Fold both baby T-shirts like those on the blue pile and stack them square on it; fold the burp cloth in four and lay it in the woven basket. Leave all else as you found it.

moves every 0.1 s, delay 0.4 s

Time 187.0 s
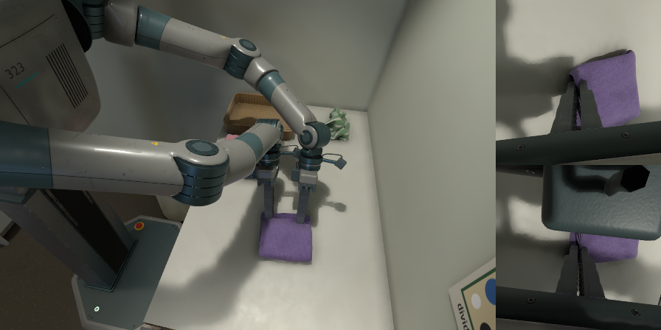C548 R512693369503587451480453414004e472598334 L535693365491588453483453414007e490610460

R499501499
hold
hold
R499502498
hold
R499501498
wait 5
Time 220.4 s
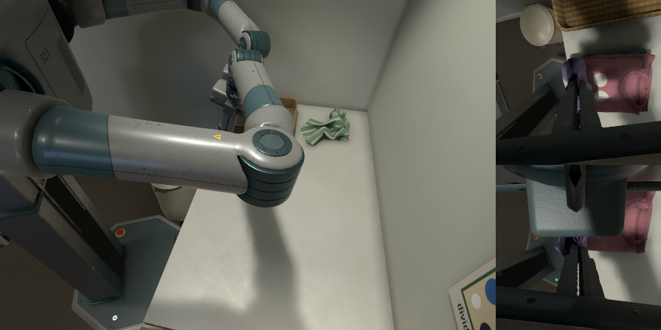C548 R478652420474595517589530466004e502584323 L483654442472596506594529481005e455577509

hold
hold
hold
hold
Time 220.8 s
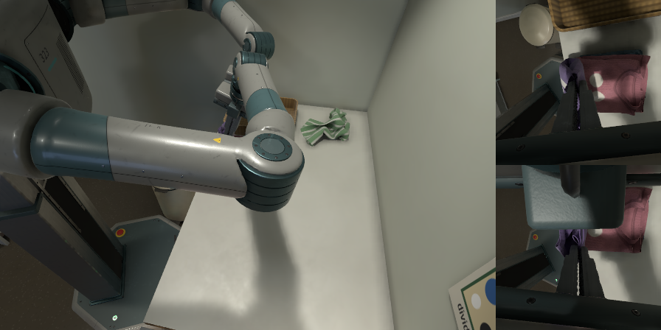C548 R480653419474595518589531466004e501584322 L484654442472596506594529481005e456576508

R502501499 L502501500
R506503498500500501500 L506503499500500501500
R511506496 L512506497
R515508495500500502500 L516508496501500501500
R518510495 L517510496501499501500
R518512495500501502500 L517510496501499501500
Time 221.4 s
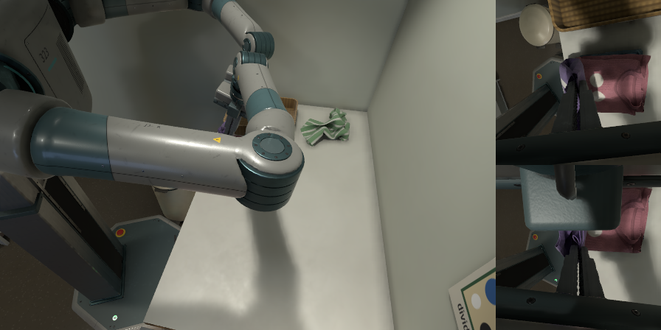C548 R480653419474595518589531466004e501584322 L484654442472596506594529481005e456576507

R517513496 L515511496501499502500
R516514496500501502500 L514512496
R515514497500501502500 L513514497500500502500
R514515498500502502500 L513514497
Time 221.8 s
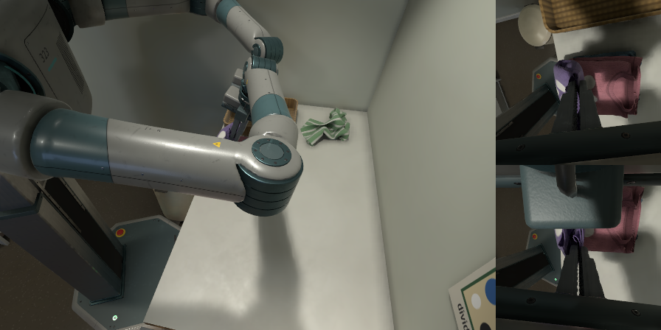C548 R486656418472594518588533466004e501586321 L490657441469595506593531481005e459578503

R514516498500502502500 L512515498501500502500
R513517497500502502500e499507503 L511515498
R511518496500503502500e499508503 L510517498501500501500
R509517496500503502500 L509517497500500501500
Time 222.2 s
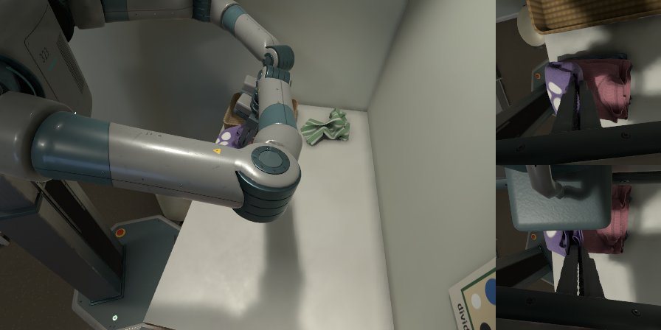C548 R492661416469593518587535465004e500589320 L495662440467594507592534482005e461582497

R507515497499503501500 L507514498
R504512499499502501500 L504510498
R502507500 L501505500501500500500
hold
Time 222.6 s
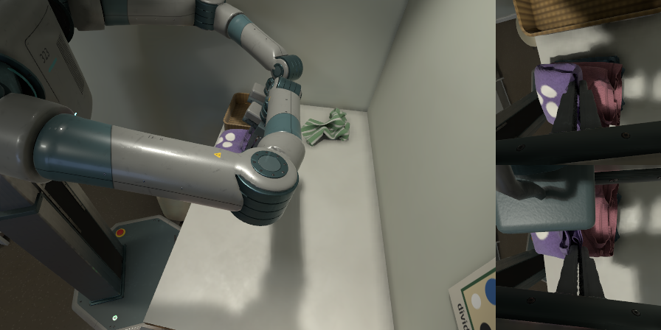C548 R497667416467592519584538462004e500592321 L500668439464593507591536482005e464585491

hold
L499499500
hold
hold
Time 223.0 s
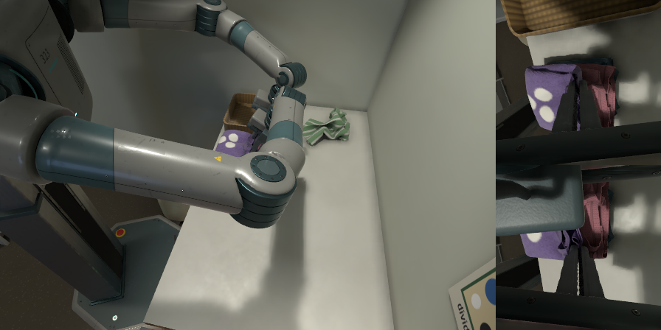C548 R499672415466592519583539459004e499595321 L502673438464593508591537481005e465588488

hold
hold
L499499501
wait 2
R500499499 L500499499
R501499499500501501500 L501499498
R503499498499502501500 L503499497e504498491
R503500497499503501514 L504500497500500500509
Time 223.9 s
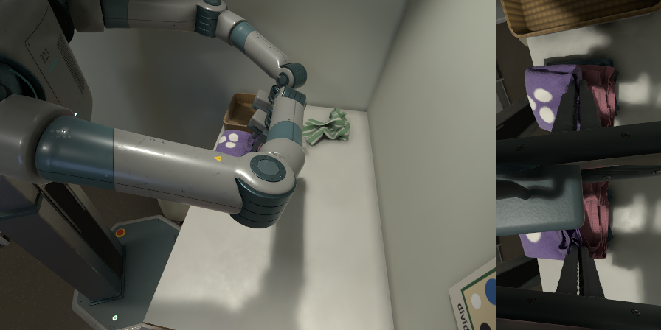C548 R499672415466592519583539459004e499595321 L502673439463593508591537481005e465588488

R503499498499502500503 L504499498
R503499498499502500503 L503499499500500500514
R503498499 L503498499500500500504
R503498499500502500507 L503498499500500500496
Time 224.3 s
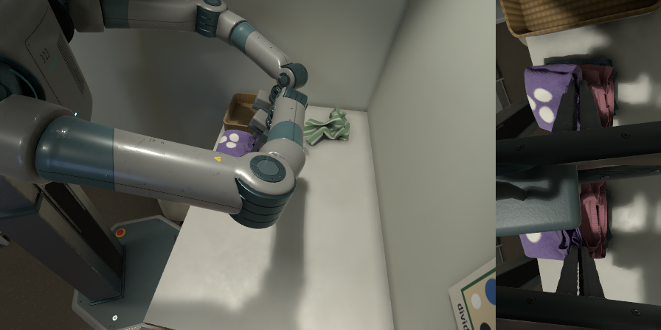C548 R500672415466592519582539458004e499595321 L503673438463593508591537482005e465588487

R503498499 L504497499
R503498499500502500505 L504497499500500500506
R503497499499501500500 L504497499
R504496499499501500500 L504497499
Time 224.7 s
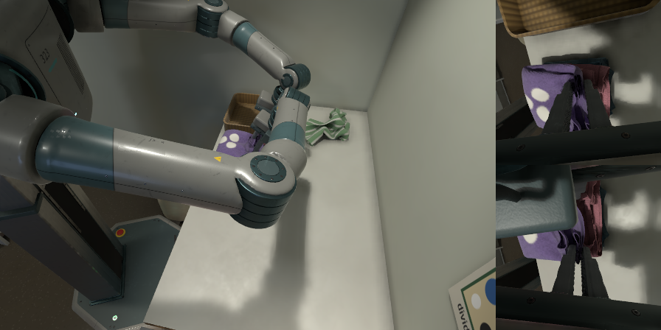C548 R502672414466592519580539455010e499594321 L505673438463593508591538481018e466588485

R505494499499501500500 L505495499500500499500
R506493499499502499504 L505493499500500498504
R507491499 L506491499
R508490499499502498500 L507490499499500498500
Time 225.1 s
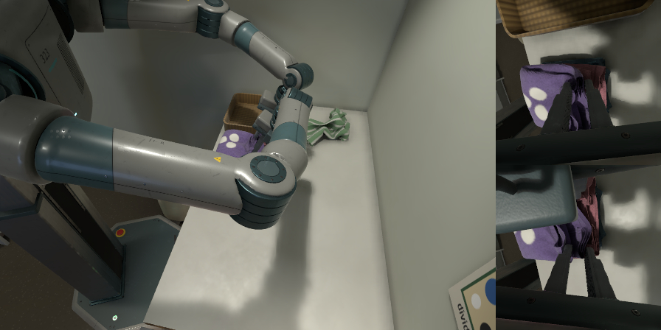C548 R503672413466592519579539454022e499594321 L507672437463592508591538482022e467587483

R508489499499502498500 L508488498499500497500
R508488499499502498503 L508487497499500497500
R509487498498503497500 L509486497499500496500
R510485498498503496500 L510485497499500496503
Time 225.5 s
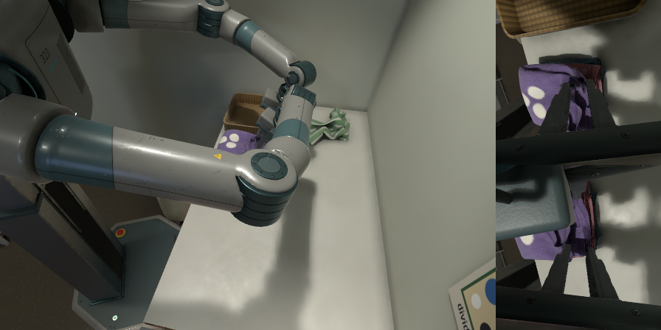C548 R506670413467592519579538452026e500593321 L509670437464593508591537481026e467586482

R511484498498503495500 L512484498499500495500
R512484497498503495500 L512483498499500494500
R511484497498503495500 L510484498499500494500
R508487497499502496500 L508487498499500495500
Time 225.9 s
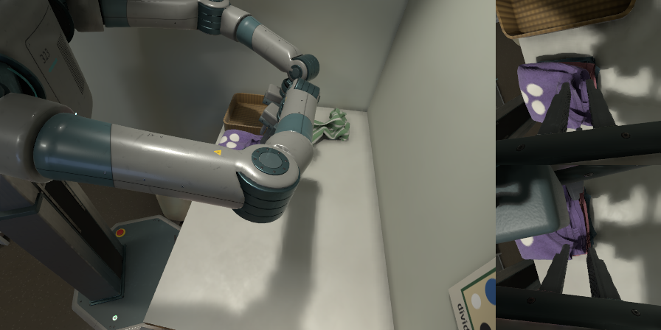C548 R509666413470594518578535449029e500590321 L513666436467594507592533481026e468584482

R504491499499501497500 L504492499
hold
hold
hold
